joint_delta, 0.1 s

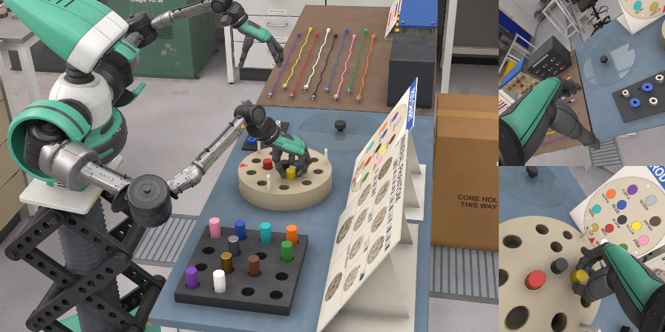R joints 79 21 -63 89 51 -77 32, 587 19 62, 0 0 -100, 89 46 0, 24, tips 15 28 124, 23 66 125, 7 67 125, -10 43 56, -22 42 51. L joints 100 100 -68 116 85 -78 25, 429 444 182, 0 0 -100, -99 -13 0, 96, tips 15 12 123, 21 -106 124, 4 -106 125, -13 -107 122, -28 -104 102. Torso joints 231. Base. Camera 849 -1539 1039, -20 83 -52, 98 20 -5

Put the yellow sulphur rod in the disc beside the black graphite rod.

R500500500500500500500505t500497500i500503500m500503500r500500500l500500500 B500500500
